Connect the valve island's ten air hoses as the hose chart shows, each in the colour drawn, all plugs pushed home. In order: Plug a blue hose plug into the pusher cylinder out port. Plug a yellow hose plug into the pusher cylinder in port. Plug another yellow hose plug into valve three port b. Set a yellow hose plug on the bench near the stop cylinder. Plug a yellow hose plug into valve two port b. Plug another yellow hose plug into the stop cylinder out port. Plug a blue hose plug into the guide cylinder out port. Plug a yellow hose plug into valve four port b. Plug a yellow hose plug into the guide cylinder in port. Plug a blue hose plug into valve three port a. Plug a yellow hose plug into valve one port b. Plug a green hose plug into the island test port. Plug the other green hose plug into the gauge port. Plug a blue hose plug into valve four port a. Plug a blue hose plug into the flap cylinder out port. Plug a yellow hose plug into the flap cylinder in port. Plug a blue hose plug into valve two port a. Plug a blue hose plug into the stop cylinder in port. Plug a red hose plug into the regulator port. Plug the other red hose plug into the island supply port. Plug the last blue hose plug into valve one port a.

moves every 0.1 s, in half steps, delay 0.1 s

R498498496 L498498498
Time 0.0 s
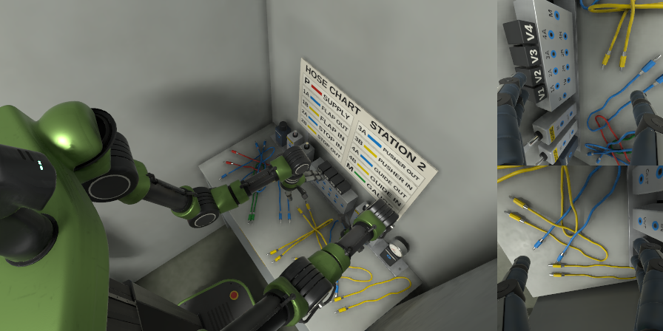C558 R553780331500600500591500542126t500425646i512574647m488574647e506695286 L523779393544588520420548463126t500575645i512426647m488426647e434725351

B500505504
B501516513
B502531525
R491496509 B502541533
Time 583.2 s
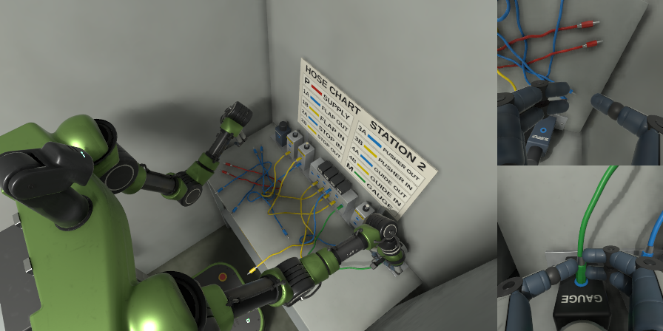C558 R589806327504600503441500581005t500489628i512511630m488512630e502737297 L452779455500600500426500567024t500521630i512480631m488480631e410755385

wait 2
R504496503
hold
R502496502
R498496500
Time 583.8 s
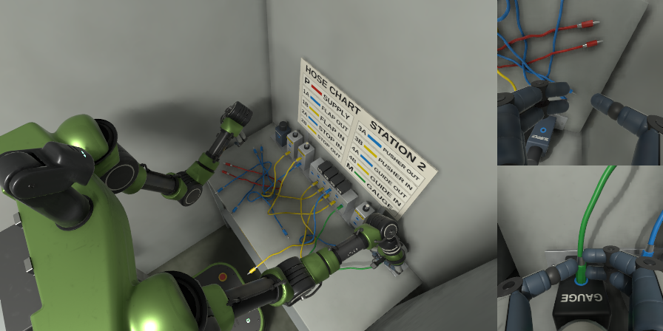C558 R590806327504600503441500581005t500489628i512511630m488512630e502736298 L453779455500600500426500567024t500521630i512480631m488480631e410755385

R496496499
R494496497
hold
hold
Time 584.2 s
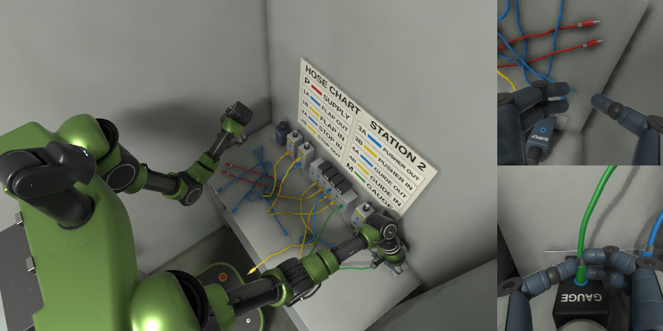C558 R589806327504600503441500580005t500489628i512511630m488512630e501738297 L453780455500600500426500567024t500521630i512480631m488480631e410755385

hold
Ri500488493m500487493
Rt500510493i500492495m500491495
R496498499t500501498i500500498m500499498
Rt500494501i500505500m500504500
Rt500493502i500506501m500505500
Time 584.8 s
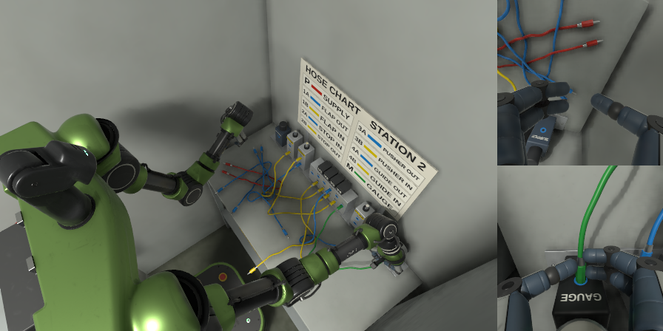C558 R589806327504600503441500580007t500488628i512512630m488512630e501738297 L453780455500600500426500567024t500521630i512480631m488480631e410755385

Rt500493502m500505500
Rt500497501m500503500
Ri500501500m500501500
Rt500501500
Rm500499500
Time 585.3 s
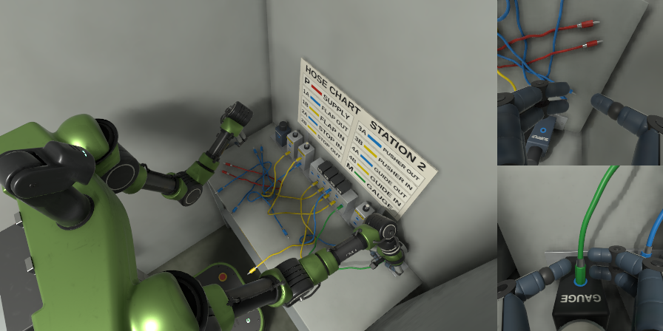C558 R589806327504600503441500580018t500482630i512517631m488517630e501738297 L453780455500600500426500567024t500521630i512480631m488480631e410755385

hold
hold
R496494497
R495488495
R491478493502500498500
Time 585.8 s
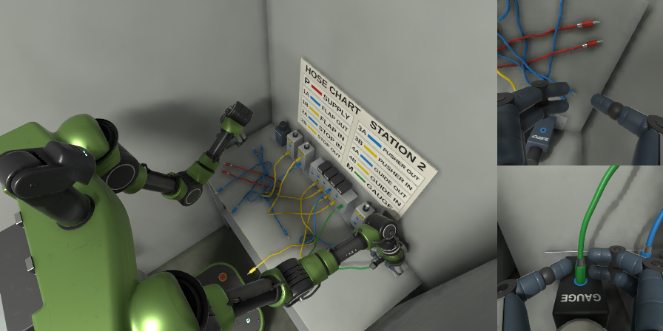C558 R589806327504600503441500580017t500482630i512517631m488516630e501738297 L453780455500600500426500567024t500521630i512480631m488480631e410755385

R487472492
R487472492503500496500
R489474491
R491480491
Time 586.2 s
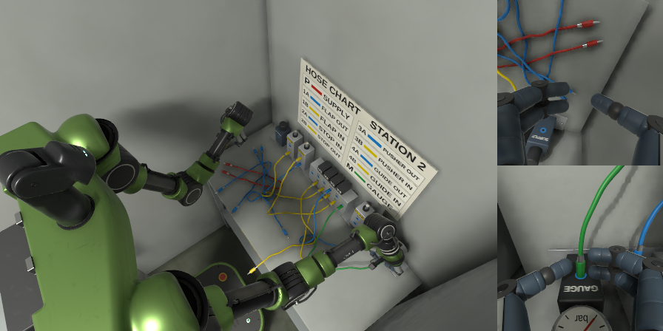C558 R587801326506600505441500580017t500482630i512517631m488516630e498741295 L453780455500600500426500567024t500521630i512480631m488480631e410755385

R493484495
R496492497
hold
hold
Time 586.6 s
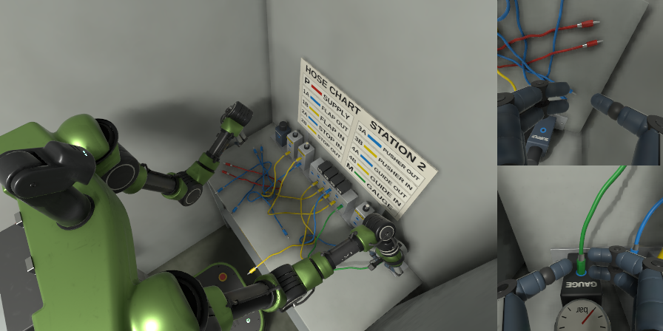C558 R586799325507600505441500580017t500482630i512517631m488516630e496743294 L453780455500600500426500567024t500521630i512480631m488480631e410755385

hold
R498488498e502486502 L498488498e502488502
R498472498e502470502 L498472498e502470502
R498454498e502456502 L498456498e502456502
R498450498e502450502 L498450498e502450502
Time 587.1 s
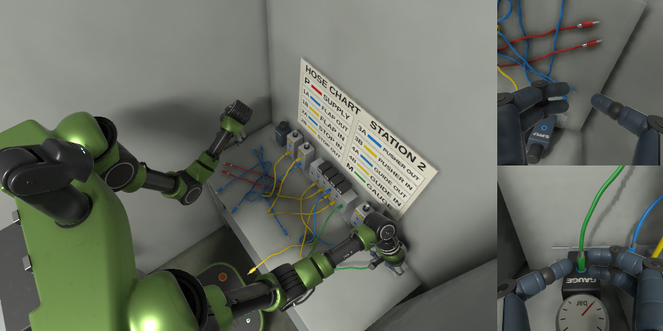C558 R586795325507600505441500580017t500482630i512517631m488516630e496739294 L453775455500600500426500567024t500521630i512480631m488480631e410751385

R498456498e502452502 L498456498e502452500
R500472498e502466502 L500470498e502468500
R500486498e502482502
hold
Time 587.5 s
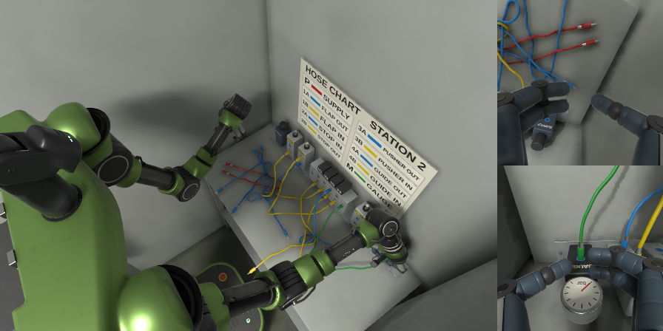C558 R586789325507600505441500580017t500482630i512517631m488516630e496733294 L453770455500600500426500567024t500521630i512480631m488480631e410746385

hold
R486496500500506500500t500499500m500501500 L498498498
R470492502500514500500t500498500i500501500m500502500
R446490507500526500500
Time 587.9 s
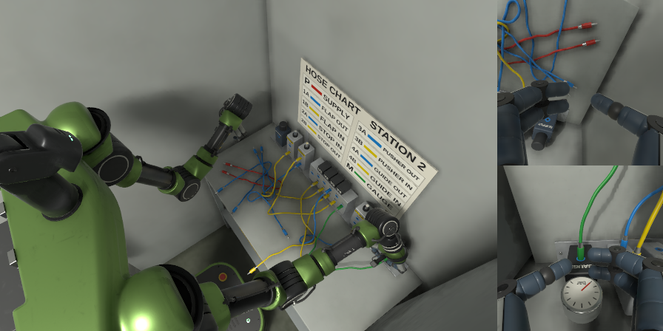C558 R585789325507600505442500582018t500482630i512517631m488517630e496733294 L453770455500600500426500567024t500521630i512480631m488480631e410745385

R431488511502534498500i500502500m500502500
R425490511507538495500
R427490513511538491500t500499500
R431494515515538488500i500501500m500501500
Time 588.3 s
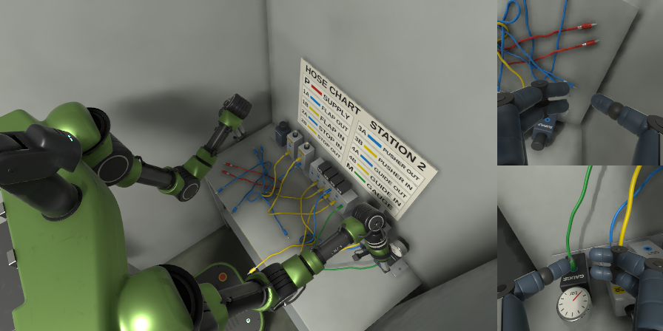C558 R574787327510599506460499592021t500481630i512519631m488519630e489737293 L453770455500600500426500567024t500521630i512480631m488480631e410745384

R434496518517538488500t500499500i500501500
R434496518521536487500m500501500
R432496519521534487500
R432496519523534487500
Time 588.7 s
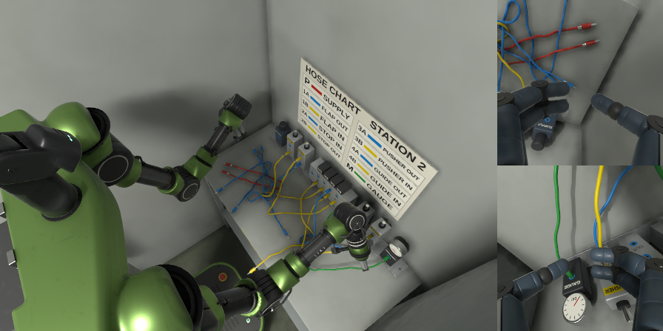C558 R562786331521597513482491598023t500480630i512520631m488520630e479743290 L453770455500600500426500567024t500521630i512480631m488480631e410745385

R432496521523532487500
R432498523525532487500
R433502525525532487500
R431506529527530489500
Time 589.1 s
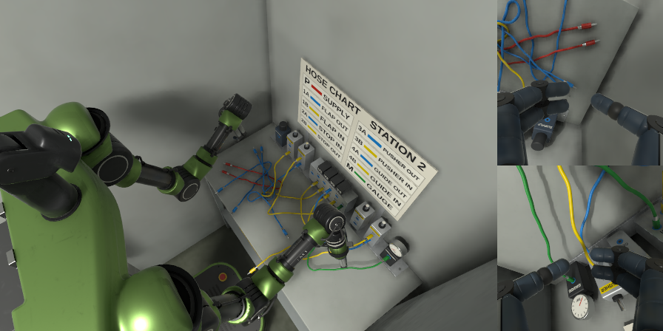C558 R550786335533592521501477597023t500479630i512520631m488520631e469747286 L453770455500600500426500567024t500521630i512480631m488480631e410745385

R429508531527530491500
R424510534527530493500
R420512538528532495500
R417514543528532497500
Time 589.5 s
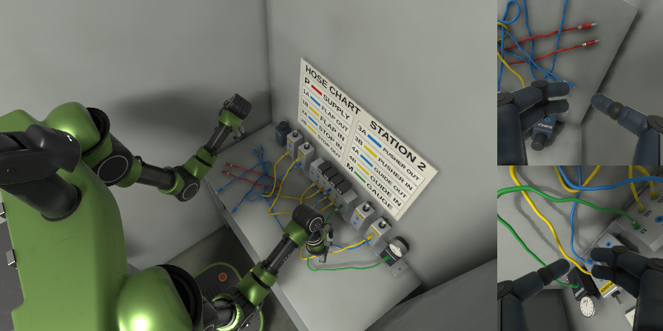C558 R537787342544585528518461590023t500479630i512520631m488520631e459750280 L453770455500600500426500567024t500521630i512480631m488480631e410745385

R417516545526534501500
R415518547525534507500
R415522549524534511500
R419524548522532515500
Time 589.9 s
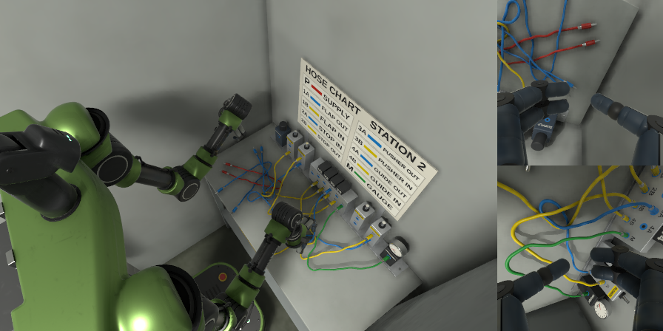C558 R522790350550581531536448577023t500479630i512520631m488520631e453751276 L453770455500600500426500567024t500521630i512480631m488480631e410745385

R425526546518532518500
R435528542515532522500
R442532537509532527500
R450542534506532530500
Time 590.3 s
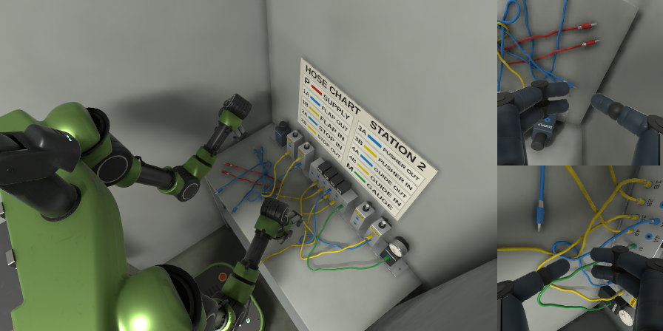C558 R509795359548583530557445562023t500479630i512520631m488520631e452751277 L453770455500600500426500567024t500521630i512480631m488480631e410745385

R456550532504530530500
R463554527503526526500
R468550522503522522500
R476540517502518516500
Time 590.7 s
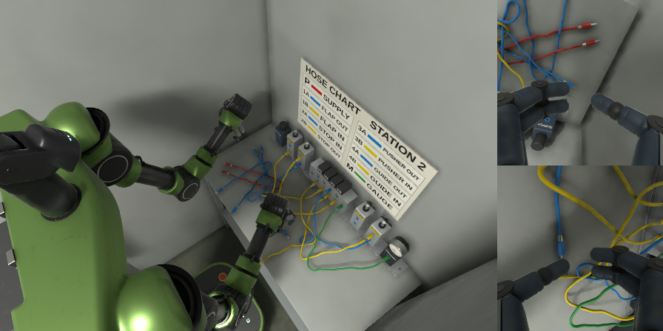C558 R501805365538590523575455548023t500479630i512520631m488520631e454750283 L453770455500600500426500567024t500521630i512480631m488480631e410745385

R483528512501514512500
R491514505
hold
hold
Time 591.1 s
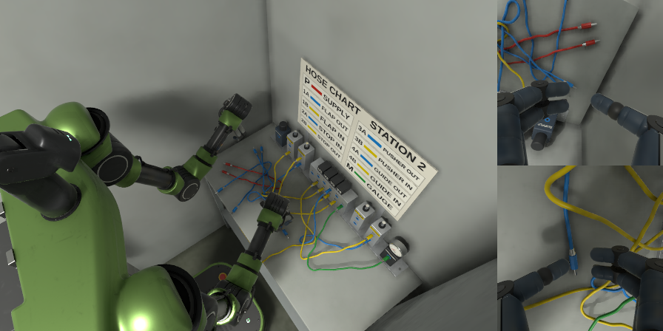C558 R498810367534592521582461542023t500479630i512520631m488520631e455750285 L453770455500600500426500567024t500521630i512480631m488480631e410745385

hold
hold
hold
R502500498
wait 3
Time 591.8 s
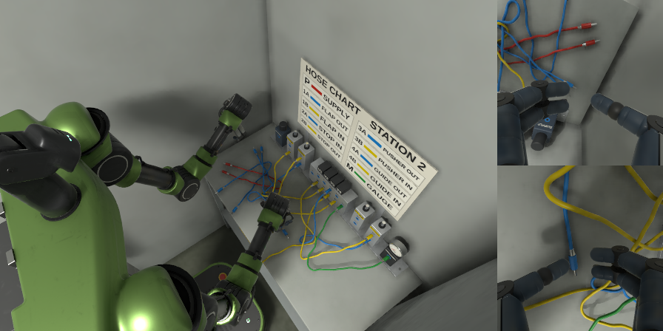C558 R499810367533592521582461542023t500479630i512520631m488520631e456750285 L453770455500600500426500567024t500521630i512480631m488480631e410745385

R501502496499500504500
R503508494495500509500
R507516491490500515500
R509522491486500520500
R509526491485500522500
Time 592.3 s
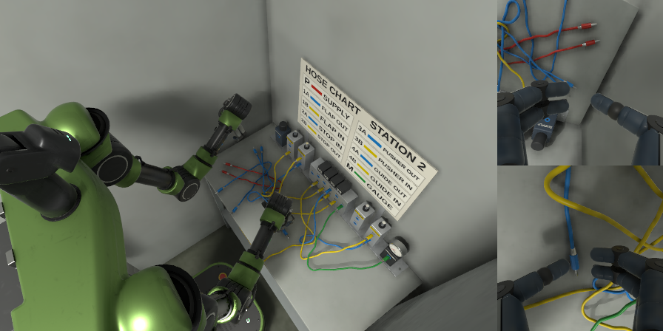C558 R499812366529594519584466543023t500479630i512520631m488520631e457749287 L453770455500600500426500567024t500521630i512480631m488480631e410745385

R507528493485500524500
R505528493485500524500
R503528496485500524500
R503524496485500522500
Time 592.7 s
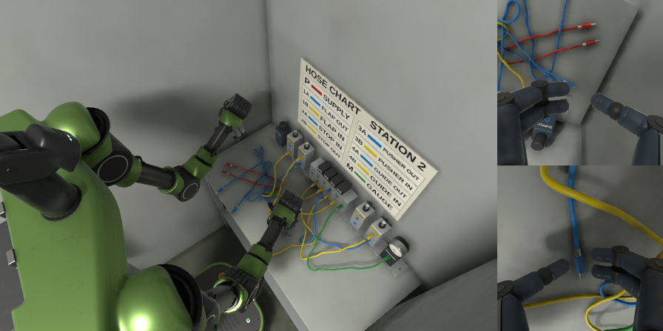C558 R500817365515598509587483546023t500479630i512520631m488520631e463746295 L453770455500600500426500567024t500521630i512480631m488480631e410745385

R502520498488500518500t500501500
R502516498492500513500t500503498i500498499m500498499
R500512498495500509500t500501500i500498500m500498500
R500506498497500506500t500502499i500498499
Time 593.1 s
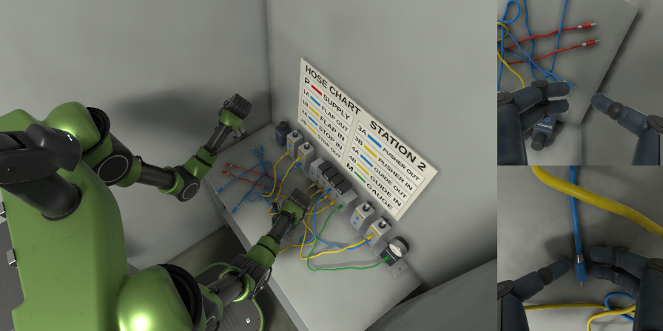C558 R501821365503600501589497546022t500480629i512519631m488520630e469742302 L453770455500600500426500567024t500521630i512480631m488480631e410745385

Rt500499501i500499500
hold
Rt500498502
hold
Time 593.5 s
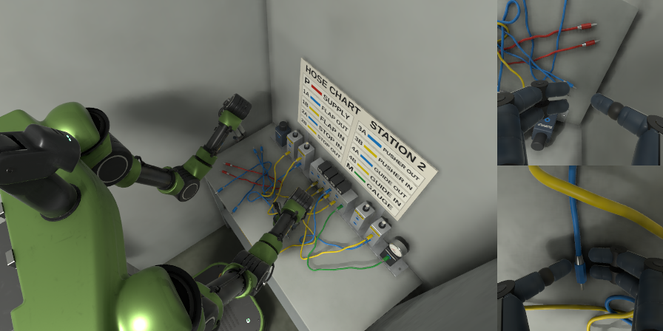C558 R501822365500600500589500546019t500482628i512518630m488518630e471740304 L452770455500600500426500567024t500521630i512480631m488480631e410745385

hold
Rt500498502
R500504496t500502501i500496500m500496500
Rt500504501i500495500m500495500
Rm500495500
Rt500504501i500495500m500495500
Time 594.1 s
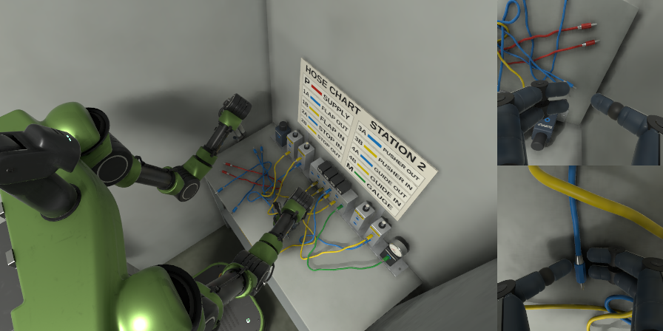C558 R501822365500600500589501546015t500483629i512515630m488515631e471740304 L452770455500600500426500567024t500521630i512480631m488480631e410745385

Rt500504501i500495500m500495500
Rt500499501m500499500
Ri500498500m500501500
Rt500502499i500498499m500497498
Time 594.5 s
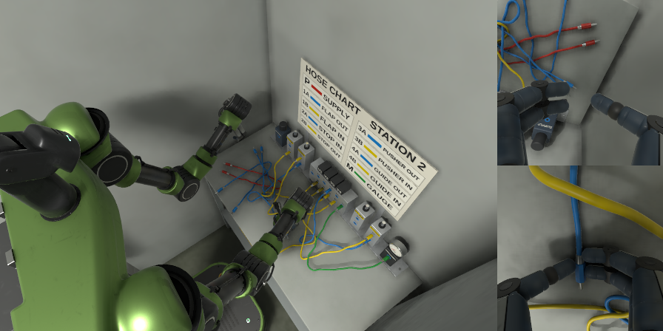C558 R501822365500600500589500546008t500486629i512511631m488512631e471740304 L452770455500600500426500567024t500521630i512480631m488480631e410745385

Rt500505498i500497498m500495498
Rt500507497i500495497m500493497
hold
Ri500496498
